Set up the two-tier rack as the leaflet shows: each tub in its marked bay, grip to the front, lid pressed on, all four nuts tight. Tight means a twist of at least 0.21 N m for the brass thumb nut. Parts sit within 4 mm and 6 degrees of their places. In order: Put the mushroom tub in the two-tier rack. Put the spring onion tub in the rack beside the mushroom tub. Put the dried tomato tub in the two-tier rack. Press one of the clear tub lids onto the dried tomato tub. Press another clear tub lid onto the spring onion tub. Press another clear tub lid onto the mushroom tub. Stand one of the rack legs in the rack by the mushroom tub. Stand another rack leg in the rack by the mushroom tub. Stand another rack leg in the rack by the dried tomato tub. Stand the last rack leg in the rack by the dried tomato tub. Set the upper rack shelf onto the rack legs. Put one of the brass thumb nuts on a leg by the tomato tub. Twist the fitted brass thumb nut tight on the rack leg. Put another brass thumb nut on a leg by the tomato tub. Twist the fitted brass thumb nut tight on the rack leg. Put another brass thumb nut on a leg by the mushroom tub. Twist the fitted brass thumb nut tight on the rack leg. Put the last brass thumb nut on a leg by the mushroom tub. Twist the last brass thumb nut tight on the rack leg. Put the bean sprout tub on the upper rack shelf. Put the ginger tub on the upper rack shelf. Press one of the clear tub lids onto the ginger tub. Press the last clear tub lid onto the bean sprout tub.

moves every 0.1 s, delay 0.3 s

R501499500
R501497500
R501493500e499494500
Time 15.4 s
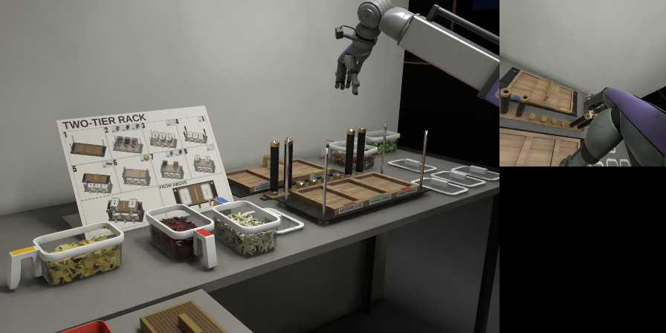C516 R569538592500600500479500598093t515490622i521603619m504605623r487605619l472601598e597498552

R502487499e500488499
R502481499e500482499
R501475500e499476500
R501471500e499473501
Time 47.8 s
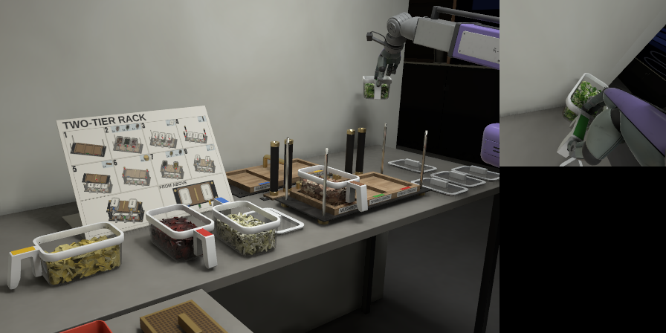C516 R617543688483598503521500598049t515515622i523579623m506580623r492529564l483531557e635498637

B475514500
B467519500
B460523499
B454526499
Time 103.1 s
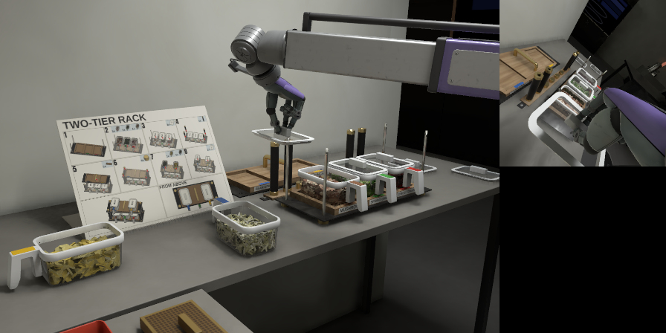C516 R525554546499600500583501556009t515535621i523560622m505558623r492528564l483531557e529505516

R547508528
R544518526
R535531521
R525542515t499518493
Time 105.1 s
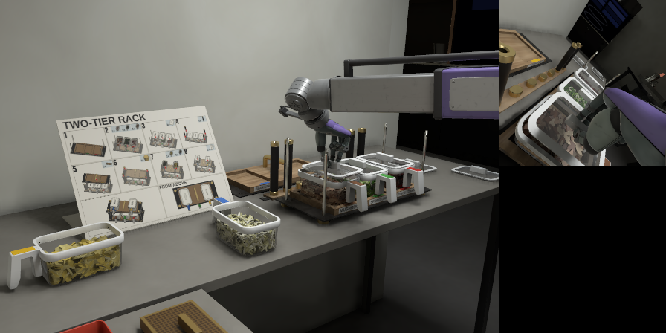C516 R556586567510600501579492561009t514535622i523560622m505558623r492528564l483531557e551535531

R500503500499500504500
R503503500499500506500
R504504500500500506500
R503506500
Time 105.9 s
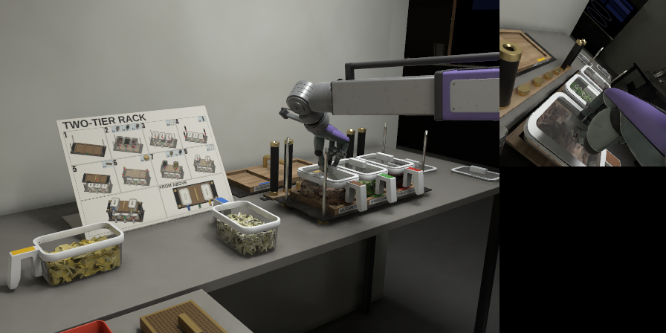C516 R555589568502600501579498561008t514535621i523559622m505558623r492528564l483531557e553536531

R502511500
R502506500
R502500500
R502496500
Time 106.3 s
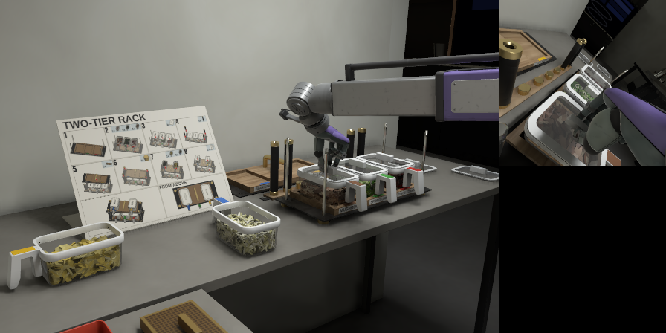C516 R555589568502600501579498561008t515535621i524559622m505558622r492528564l483531557e553537532

R502492500
hold
R501495499
hold
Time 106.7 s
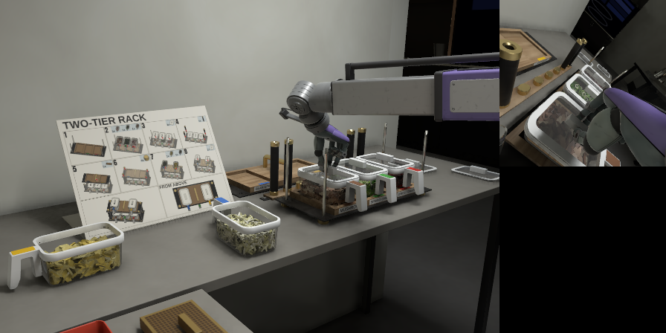C516 R555588568502600500579498561009t515535621i524560622m506559623r492528564l483531557e553536532

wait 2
R501501499t501510497i499496499m500494498
R501503499500499500500t500499500i500501500m500499500r500499500
R501502499m500501500r500500501
Ri500501500r500501500
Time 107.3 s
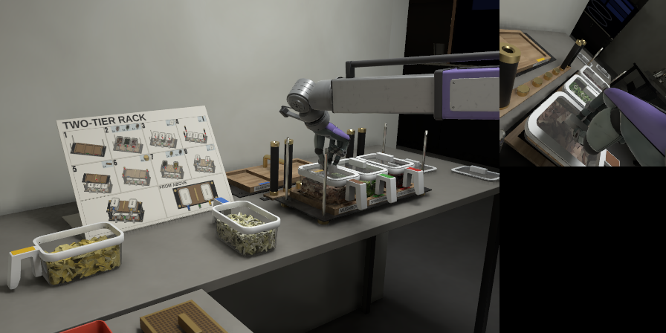C516 R555587568502600500579498561009t515536621i524560622m506559623r492528564l483531557e553535531

R501497499t500500499i500501500m500501500r500501500
R501494499t500501500i500499500m500499500r500500499
R501487500500499500500t500497500i500503500m500503500
R500479501500498500500t500493500i500507500m500508499r500500503l500500503
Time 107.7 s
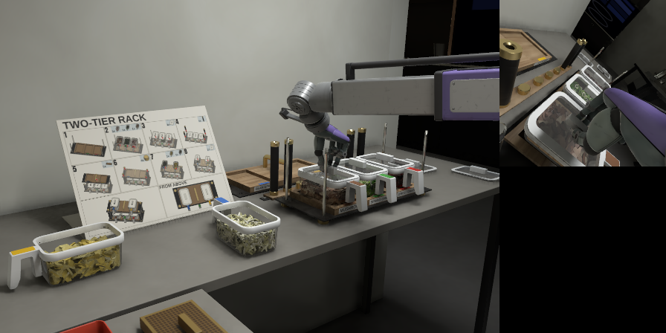C516 R555588568502600500579498561013t515534621i524562622m506561623r492529565l483531557e553536531

R497473504500492500500t500490500i500512500m500512499r500500505l500500504
R494470508500486500500t500489500i500512500m500512499r499502509l499500509
R492473511500482500500t500492501l500500505
R490476513500481501500i500503500r499502507l500501509
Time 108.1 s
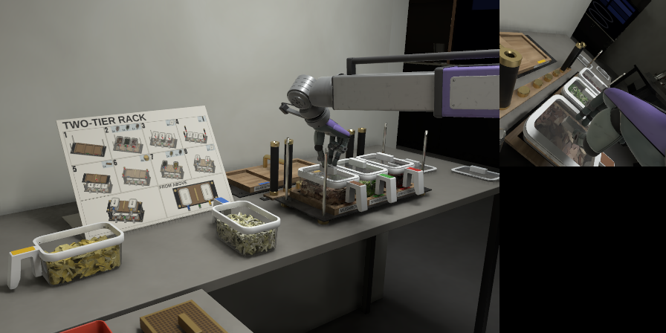C516 R554582568502600500577498563021t515530621i524566623m506566623r492528566l483531558e554529531

R488480514500481501500m501501500
R487482515500481501500i500499500r500501503
R485485517500481501500
R485488519500481501500l500501502
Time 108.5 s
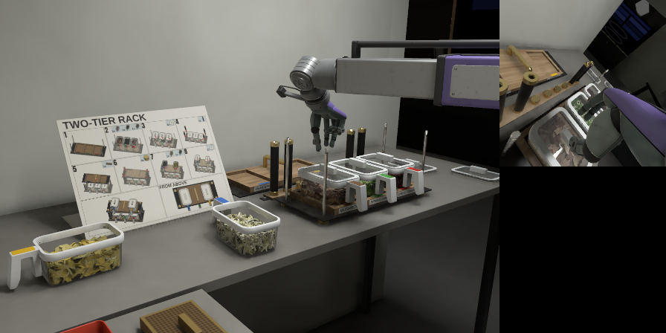C516 R550572573502600500559498581040t515520622i524576623m506575622r491530576l483531567e555521532

R484492521500482501500
R482495522500482501500
R481498523501481501500
R481500523500481501500
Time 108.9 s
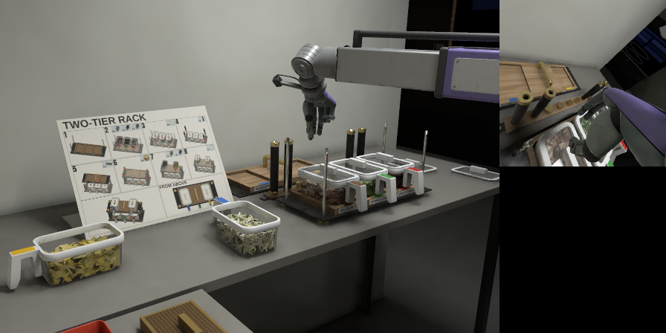C516 R544566581501600500534499594040t515520622i524575623m507575622r492531578l482532570e556516537

R482502522500481501500
R483504521500481501500
R487507517500482501500
R491509512500485501500
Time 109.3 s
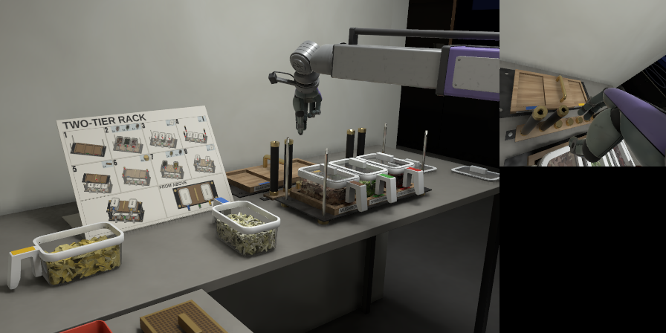C516 R535566591501600500508500600040t515520622i524575623m507575622r492531578l482532570e554516546

R496506506500491501500
hold
hold
hold
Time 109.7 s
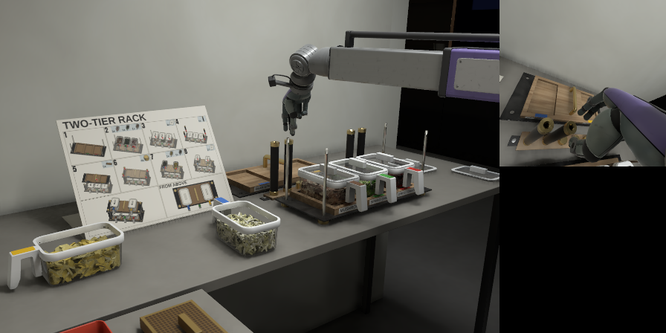C516 R530569597501600500484500599040t515520622i524575623m507575622r492531578l482532570e555519552

R501505499
R501511498500500501500
R501515498
R501515499t500502500
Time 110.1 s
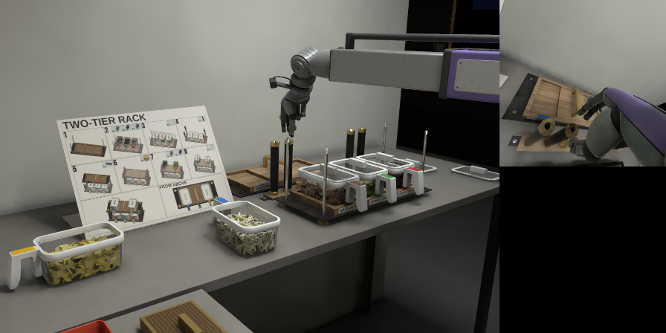C516 R530569597500600500483500599040t515520622i524575623m507575622r492531578l482532570e556520552

R501513499t500506500i500497501m500496501
R502511499
R502507499t500505500i500496500m500496500
Rt500505500i500494500m500494500
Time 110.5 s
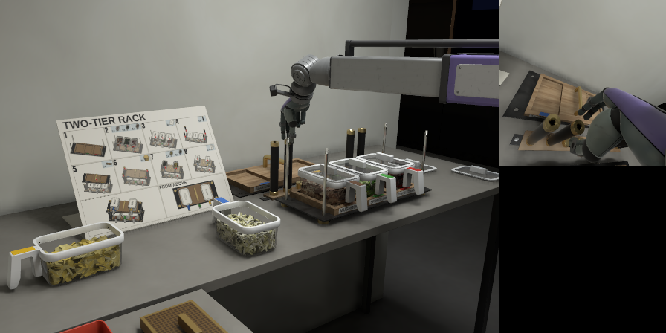C516 R530576597500600500483500599039t515521622i524575623m507575622r492531578l482532570e556525552

Rt500504500i500491500m500494500
Rt500504500
Rt500505500i500492499m500494500
Rt500505500i500493499m500494500
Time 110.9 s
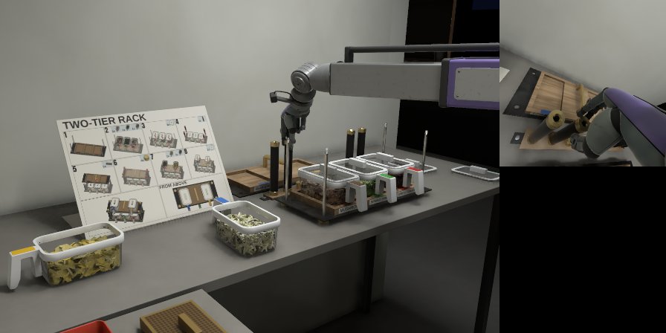C516 R530579597500600500483500599027t515527622i524569623m507569623r492531578l482532570e556527552

Rt500500499i500499500m500494500
Rt500505498i499498500m500498499
Rt501511496i499497499m499497498r500499497l500500498
Rt501512496i499496499r500499496l501499496
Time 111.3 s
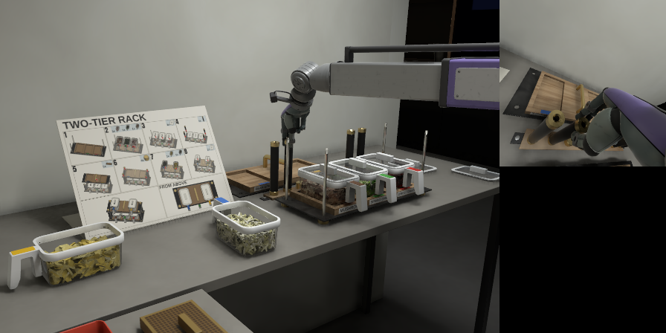C516 R530579597500600500483500599018t515529623i524562623m507563624r492531578l482532570e556527552

Rt501510497
Ri499495499m500496498r500499496l502499496
Rr500499496l501500496
Rr500499496l501500496
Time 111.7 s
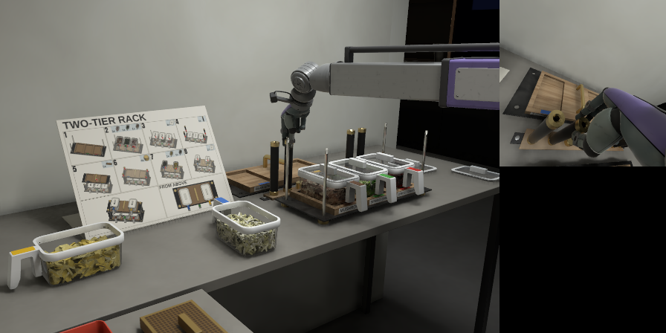C516 R530579597500600500483500599017t515531622i524562623m506564623r492531575l483531566e556527552

Rr500499496l501499496
R501492499r500499496l501500496
R501483499
R501473499r500499496l500500498
R501467498500499500500r500499496l500500498
